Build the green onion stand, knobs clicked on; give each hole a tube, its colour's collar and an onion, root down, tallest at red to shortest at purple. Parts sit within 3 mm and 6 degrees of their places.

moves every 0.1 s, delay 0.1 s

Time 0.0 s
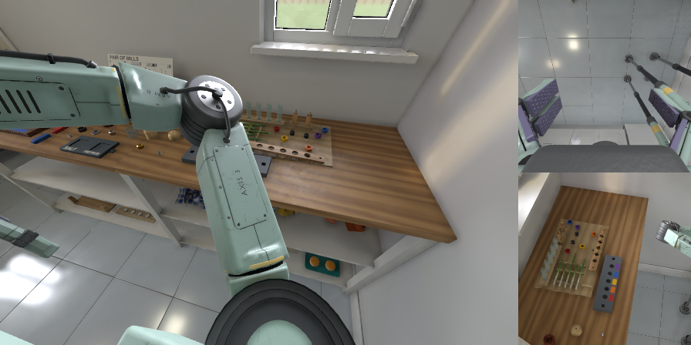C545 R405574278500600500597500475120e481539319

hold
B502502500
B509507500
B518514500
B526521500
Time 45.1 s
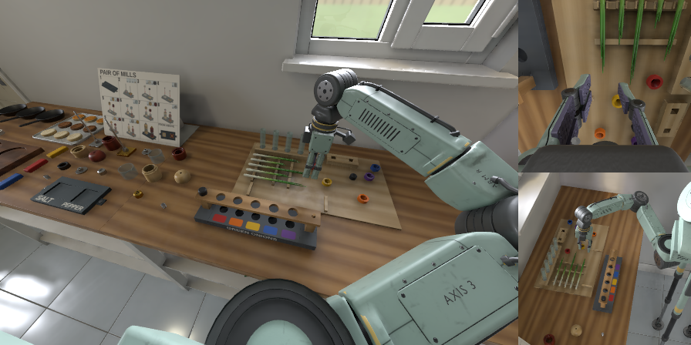C545 R550601351499600500524500597040e590560272

R551508514e503506495
R551508514e502506498
R549508513e501506502
R547509513e500505504
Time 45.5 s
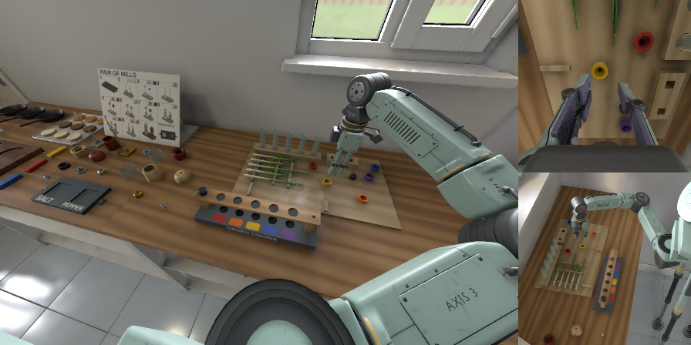C545 R572604357499600500524500597040e591562271

R545512513
R540513512
R523509507
R508504503
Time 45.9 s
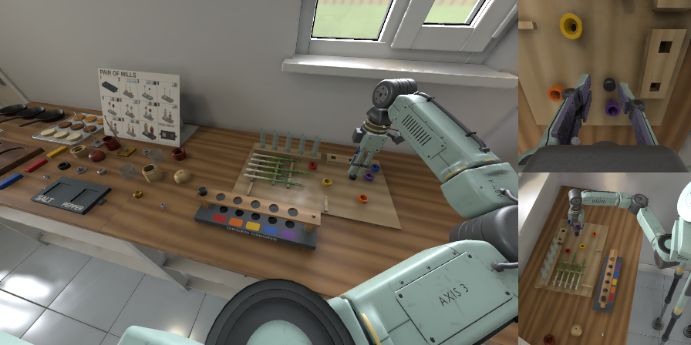C545 R590609361499600500524501597040e591565273

hold
hold
hold
hold
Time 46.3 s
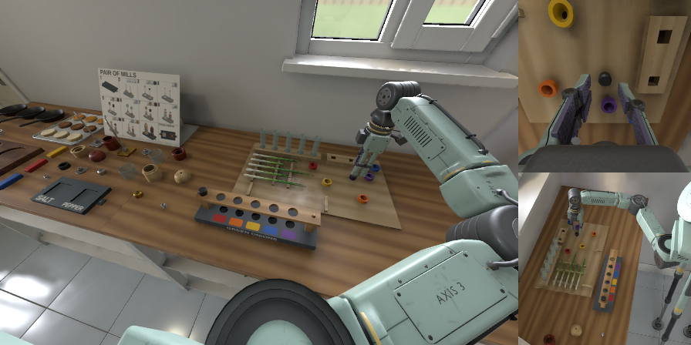C545 R590609362500600500524500597040e591566273

R499500501
hold
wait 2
R500513500
R501525500
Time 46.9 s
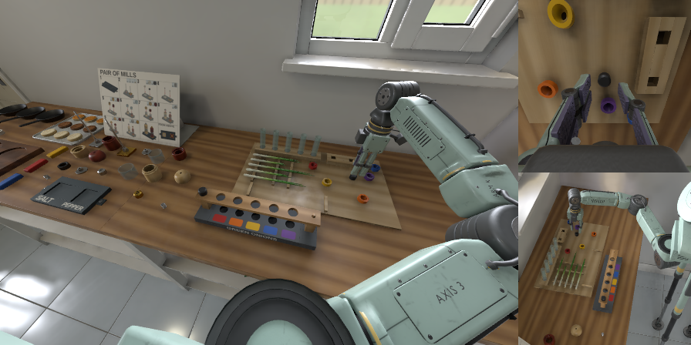C545 R590609362500600500524500597040e591567273

R501527499e503511497
R501519500
R500510500
hold
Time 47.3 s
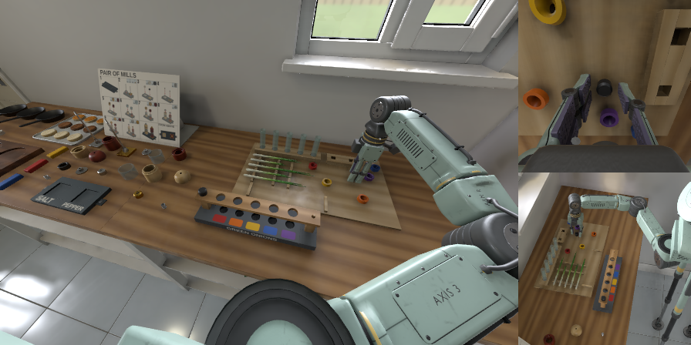C545 R590620362500600500524500597040e592571273

hold
R500500499500500500460
hold
R500500500
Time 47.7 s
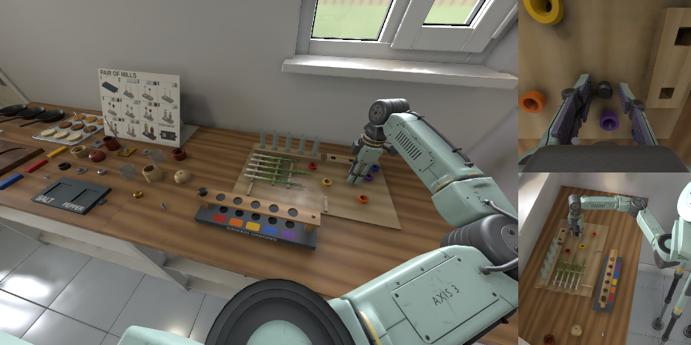C545 R590620362500600500524500597039e592571272

hold
hold
hold
hold
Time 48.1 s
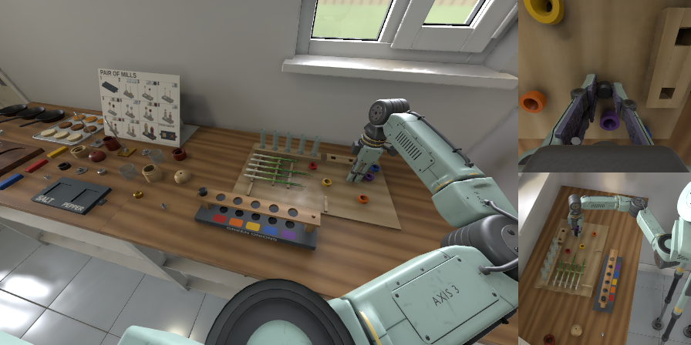C545 R590620362500600500524500597022e592571272

hold
hold
hold
hold
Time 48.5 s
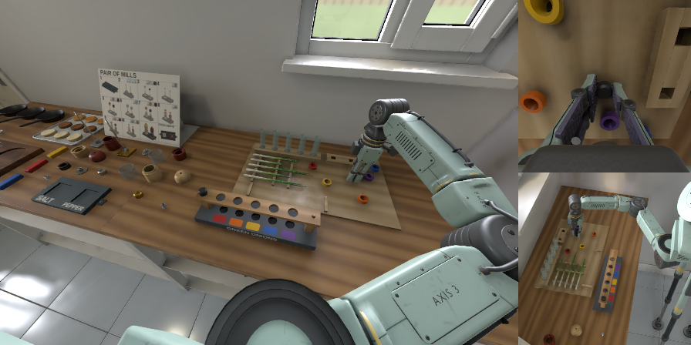C545 R590620362500600500524500597022e592571272

hold
R501500500
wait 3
R500485499
R498470497
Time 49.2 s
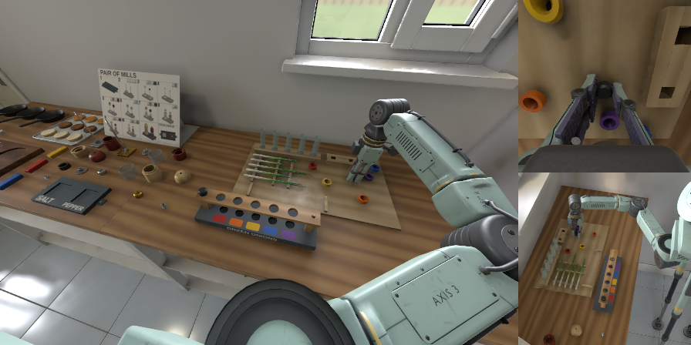C545 R590620362500600500524500597022e592570272

R487465486e500480491
R474471474
R467476467e504480470
R464479464e502475469
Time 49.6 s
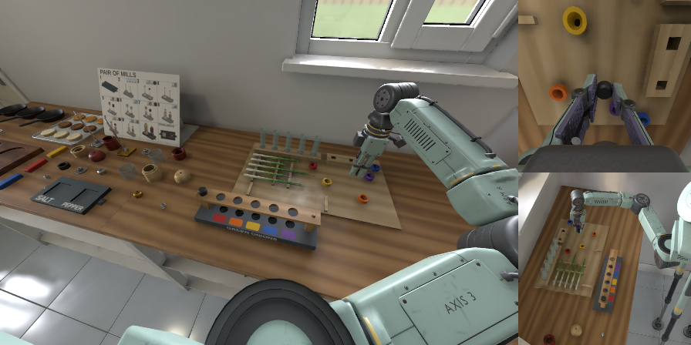C545 R583606355501600501524499597022e593562264

R463482463e500477471
R462483463e500484473
R464484463e500489476
R464484463e499490478
